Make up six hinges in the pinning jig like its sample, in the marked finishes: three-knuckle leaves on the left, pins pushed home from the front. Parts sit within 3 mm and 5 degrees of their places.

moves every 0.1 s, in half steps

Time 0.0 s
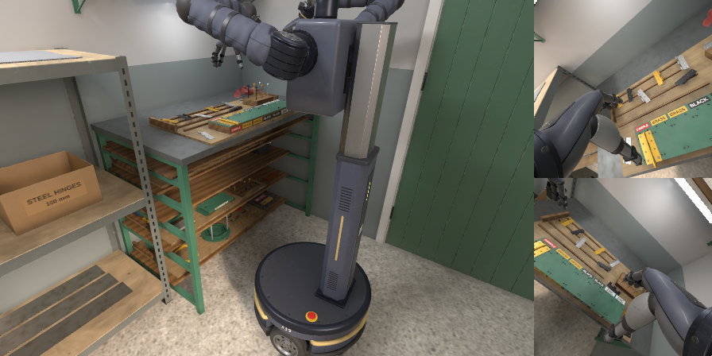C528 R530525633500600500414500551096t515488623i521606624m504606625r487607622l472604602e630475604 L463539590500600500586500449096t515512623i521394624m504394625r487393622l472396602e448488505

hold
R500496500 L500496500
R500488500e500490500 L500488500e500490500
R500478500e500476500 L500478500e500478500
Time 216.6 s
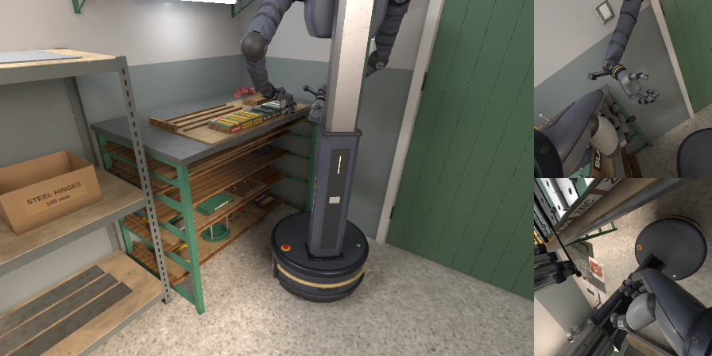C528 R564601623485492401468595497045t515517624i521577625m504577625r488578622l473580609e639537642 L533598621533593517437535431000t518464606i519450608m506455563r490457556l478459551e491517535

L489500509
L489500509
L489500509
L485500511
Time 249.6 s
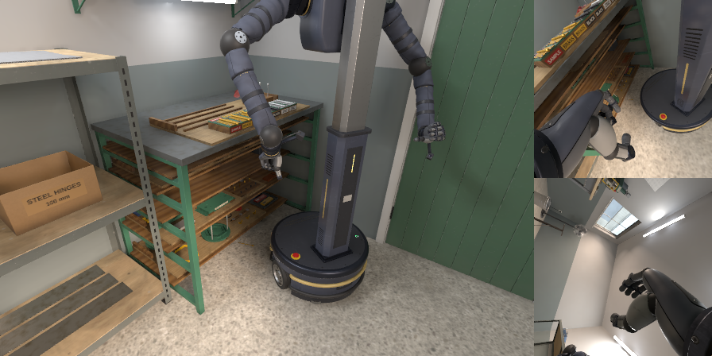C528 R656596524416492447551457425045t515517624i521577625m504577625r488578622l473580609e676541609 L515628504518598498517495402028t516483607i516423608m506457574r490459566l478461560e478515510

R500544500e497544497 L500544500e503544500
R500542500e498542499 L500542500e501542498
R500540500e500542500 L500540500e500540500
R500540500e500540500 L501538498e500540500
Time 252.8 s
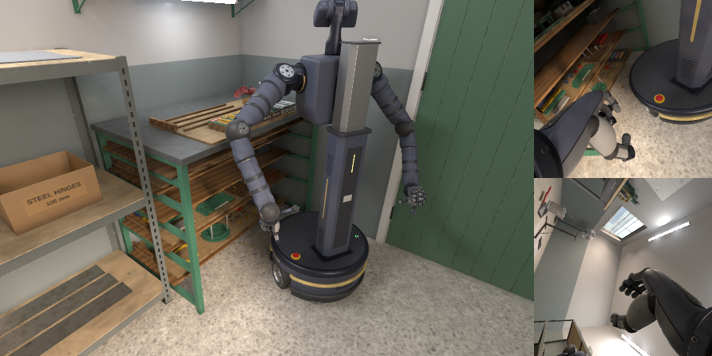C528 R656669524416492447551457425045t515517624i521577625m504577625r488578622l473580609e676613609 L515700504518598498517495402028t516483607i516423608m506457574r490459566l478461560e478587510

R500540500e498540499 L500540500e500540500
R500538500e500540500 L500538500e500540500
R500536500e503538503 L500536500e497538500
R500532500e509534505 L500532500e496534499
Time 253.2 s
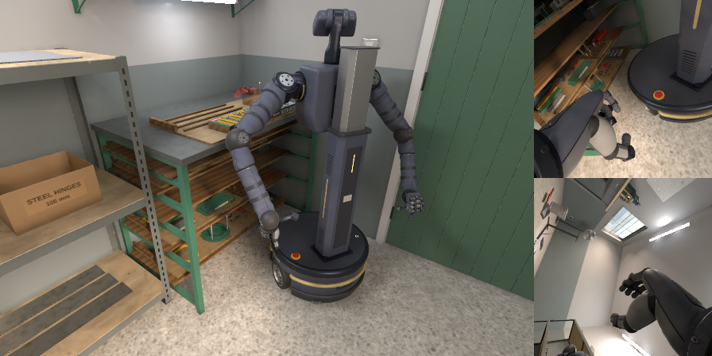C528 R656677524416492447551457425045t515517624i521577625m504577625r488578622l473580609e676622609 L515709504518598499517495402028t516483607i516423608m506457574r490459566l478461560e478596510

R500526500e510530506 L500526500e493530499
R502520501e506522505 L500520500e496522499
R500514500e500514500 L500514500e500514500
R500508500e498508499 L500508500
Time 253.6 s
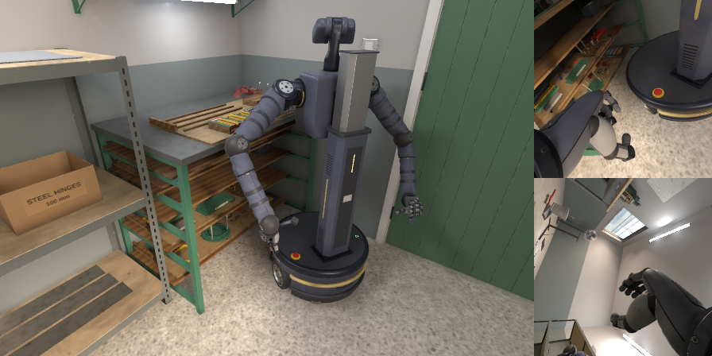C528 R656681524416492447551457425045t515517624i521577625m504577625r488578622l473580609e677627610 L515713504518598498517495402028t516483607i516423608m506457574r490459566l478461560e477601510

hold
hold
hold
R500502500 L500504500
R500508500e498508499 L500508500e500508500
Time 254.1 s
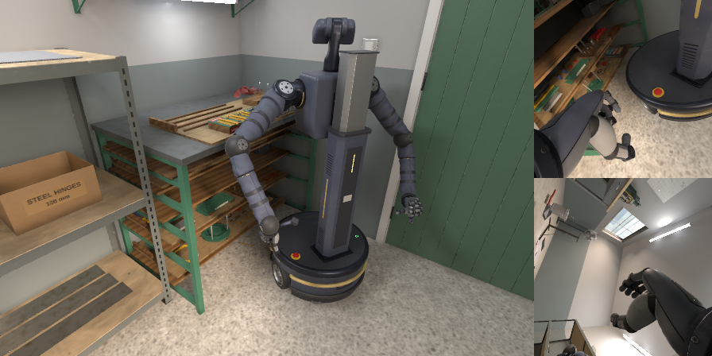C528 R656682524416492447551457425045t515517624i521577625m504577625r488578622l473580609e677627610 L515714504518598498517495402028t516483607i516423608m506457574r490459566l478461560e477601510

R500516500e500516500 L500514500e500514500
R500522500e500524500 L499522502e500522500
R500528500e500530500 L500530500e500530500
R500536500e500536500 L500536500e500536500
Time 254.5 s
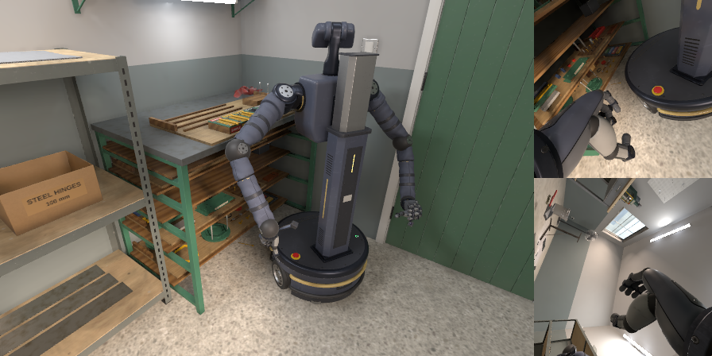C528 R656687524416492447551457425045t515517624i521577625m504577625r488578622l473580609e677632610 L515719504518598498517495402028t516483607i516423608m506457574r490459566l478461560e477606510

R500542500e498542499 L500542500e500542500
R500548500e494546495 L500546500e503546500
R500552500e491548492 L500550500e506548500
R500546500e494546495 L500548500e504546501
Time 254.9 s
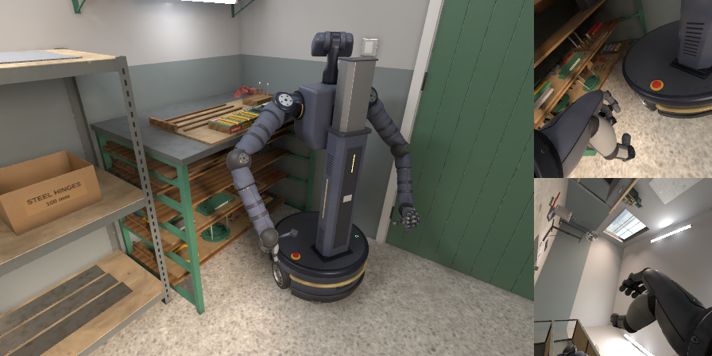C528 R656696524416492447551457425045t515517624i521577625m504577625r488578622l473580609e676642609 L515728504518598498517495402028t516483607i516423608m506457574r490459566l478461560e478616510

R500540500e498540499 L502542501e502540501
R500536500e502536501 L500534500e498536499
R500536500e502538501 L500536500e498536499
R500540500e500540500 L500540500e500540500
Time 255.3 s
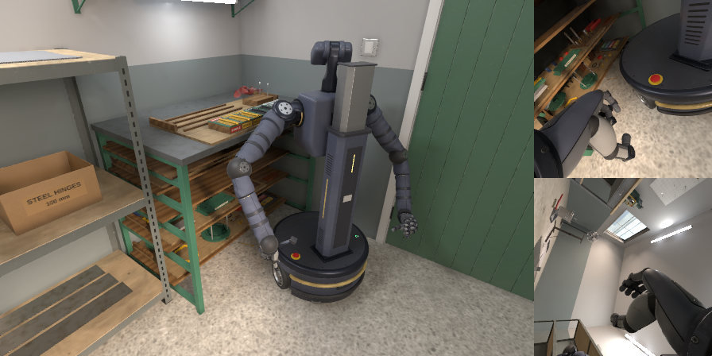C528 R656706524416492447551457425045t515517624i521577625m504577625r488578622l473580609e675651609 L515738504518598498517495402028t516483607i516423608m506457574r490459566l478461560e478625510

R500542500e498542499 L500542500e500542500
R498540499e500540500 L500540500e500540500
R500536500e503538503 L500536500e498538499
R500540500e500540500 L500540500e500540500
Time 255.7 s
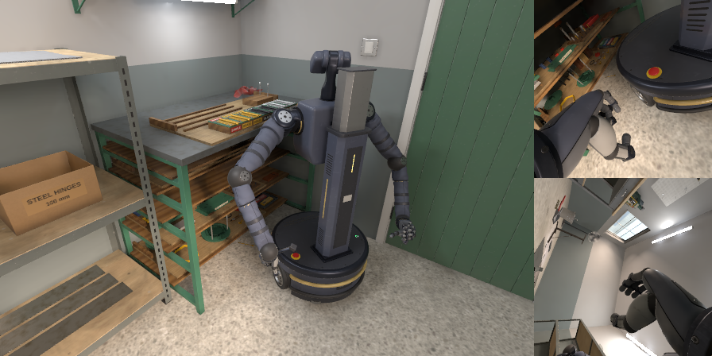C528 R656715524416492447551457425045t515517624i521577625m504577625r488578622l473580609e676660609 L515747504518598499517495402028t516483607i516423608m506457574r490459566l478461560e478634510

R500540500e500540500 L500540500e500540500
R500538500e502538501 L500538500e500540500
R500538500e502538501 L500538500e500538500
R500542500e498540499 L500542500e501542498
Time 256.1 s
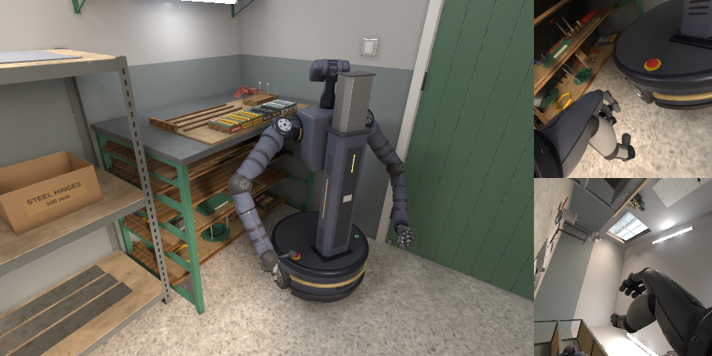C528 R656723524416492447551457425045t515517624i521577625m504577625r488578622l473580609e676668609 L515755504518598498517495402028t516483607i516423608m506457574r490459566l478461560e478643510

R500542500e498540499 L500540500e500542500
R500538500e502538501 L500538500e499540502
R500536500e502538501 L500538500e500538500
R500538500e502538501 L500538500e500538500
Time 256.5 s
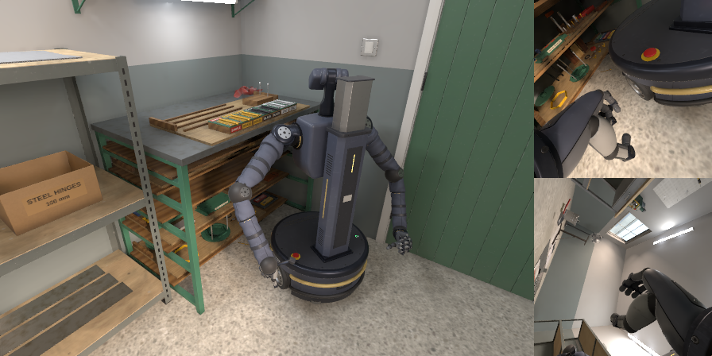C528 R656733524416492447551457425045t515517624i521577625m504577625r488578622l473580609e676677609 L515765504518598499517495402028t516483607i516423608m506457574r490459566l478461560e478652510

R500540500e500540500 L500540500e500540500
R500540500e500540500 L500538500e500538500
R500540500e500540500 L500540500e500540500
R500540500e500540500 L500540500e500540500
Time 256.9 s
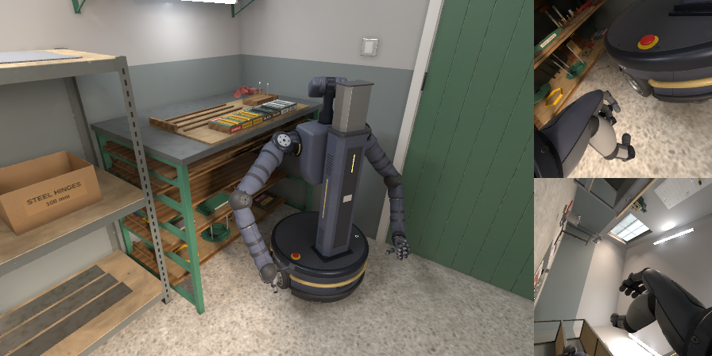C528 R656742524416492447551457425045t515517624i521577625m504577625r488578622l473580609e675686609 L515774504518598498517495402028t516483607i516423608m506457574r490459566l478461560e478660510

R500540500e498540499 L500540500e500540500
R500540500e498540499 L500540500e500540500
R500538500e502538501 L500540500e500540500
R500540500e502540501 L500540500e500540500
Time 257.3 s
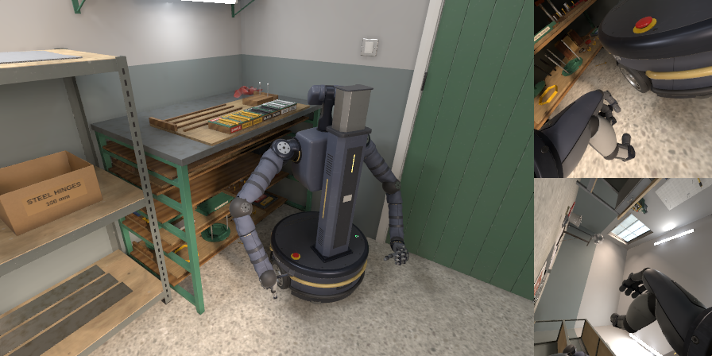C528 R656751524416492447551457425045t515517624i521577625m504577625r488578622l473580609e675695609 L515783504518598498517495402028t516483607i516423608m506457574r490459566l478461560e478669510

R500540500e502540501 L500538500e498538499
R500540500e502540501 L500538500e498540499
R500540500e500540500 L500540500e500542500
R500540500e500540500 L500540500e500540500
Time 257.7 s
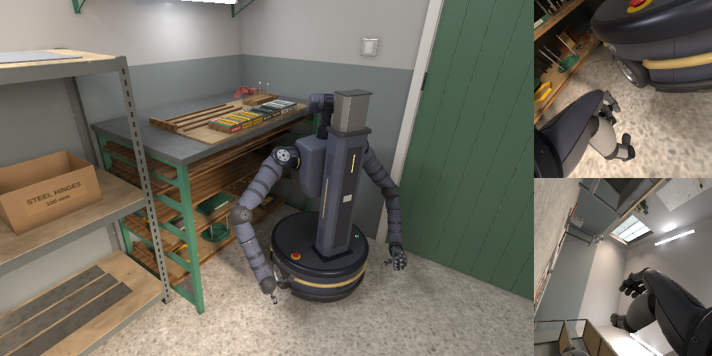C528 R656760524416492447551457425045t515517624i521577625m504577625r488578622l473580609e676704609 L515791504518598498517495402028t516483607i516423608m506457574r490459566l478461560e478678510

R500536500e503538503 L500538500e498538499
R500532500e509534505 L500532500e494534500
R502526501e510528506 L500524500e494528500
R500518500e505520504 L500518500e497520500
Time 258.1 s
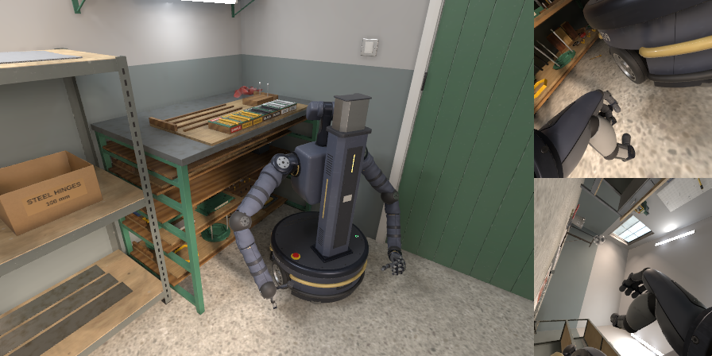C528 R656767524416492447551457425045t515517624i521577625m504577625r488578622l473580609e677712610 L515798504518598498517495402028t516483607i516423608m506457574r490459566l478461560e477686510

R500510500e500512500 L500512500e500512500
hold
R500502500
hold
hold
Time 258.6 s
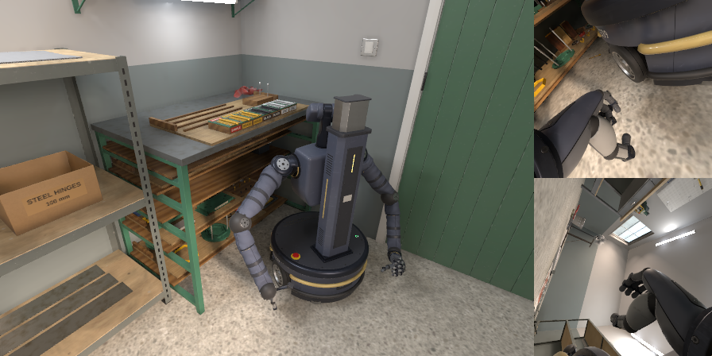C528 R656768524416492447551457425045t515517624i521577625m504577625r488578622l473580609e677713610 L515800504518598498517495402028t516483607i516423608m506457574r490459566l478461560e477687510

L482518514502506504500
L465536531505514510500
L449546549507518514500
L438548565508520515500
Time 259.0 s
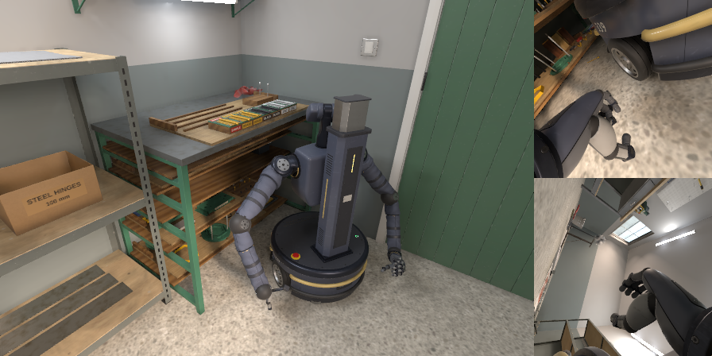C528 R656768524416492447551457425045t515517624i521577625m504577625r488578622l473580609e677713610 L508806511512599500509499400028t516483607i516423608m506457574r490459566l478461560e476690512

L426544581508520515500
L424534590508518515500
L427522596508516515500
L430516601508514512500
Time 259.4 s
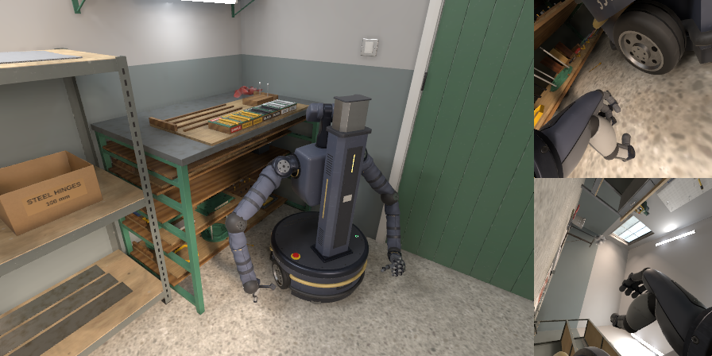C528 R656768524416492447551457425045t515517624i521577625m504577625r488578622l473580609e677713610 L491814530500600506494506400028t516483607i516423608m506457574r490459566l478461560e471693519

L435508605509514511500e464500538
L436504609508512509500
L441498610506510508500
L446494610506508508500
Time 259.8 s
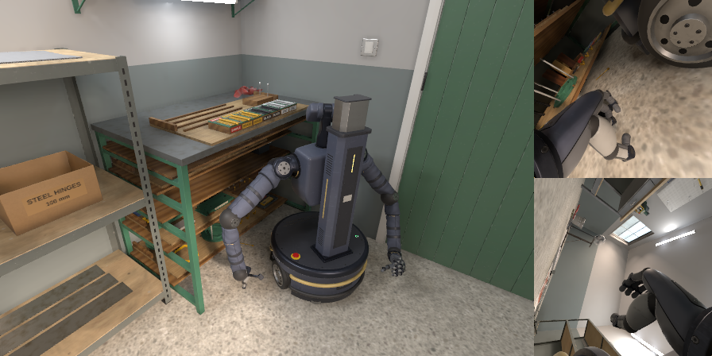C528 R656768524416492447551457425045t515517624i521577625m504577625r488578622l473580609e677713610 L477815554494599512484511402028t516483607i516423608m506457574r490459566l478461560e463693526

L451492614506506508500
L458490618506506505500
L462486619505506507500
L470486620503506505500
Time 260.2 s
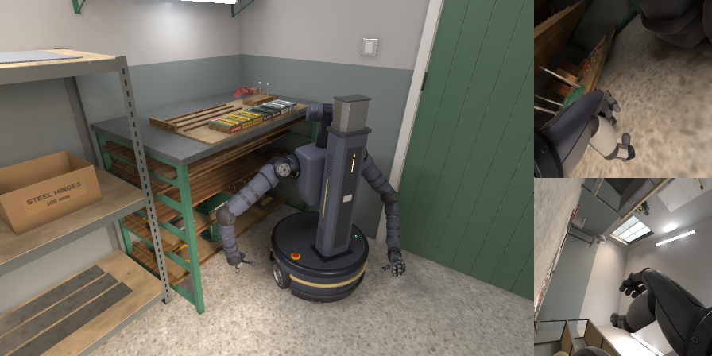C528 R656768524416492447551457425045t515517624i521577625m504577625r488578622l473580609e677713610 L467813580489598516479513403028t516483607i516423608m506457574r490459566l478461560e459692533

L483486623502506504500
L494486625500506503500
L511486624496504502500
L526488619494504500500
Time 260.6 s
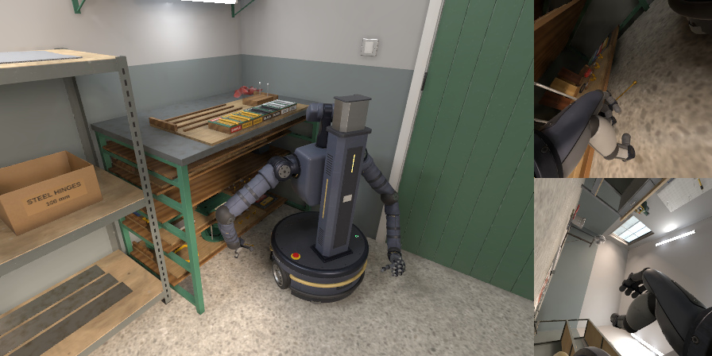C528 R656768524416492447551457425045t515517624i521577625m504577625r488578622l473580609e677713610 L465810608487598516474512404028t516483607i516423608m506457574r490459566l478461560e458697539

L542494595494504498500
L549500572493504496500
L551502558491504498500e580572490
L558508556489502498500e588576503
